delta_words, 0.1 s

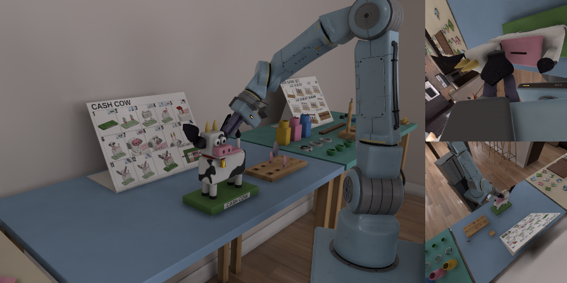R 50 243 1005, -57 77 -28, 54 62 57, 11. Base. Camera 461, 0 27 96, 100 -2 0

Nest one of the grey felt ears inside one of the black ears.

R right 1 up 1 tipaway 0
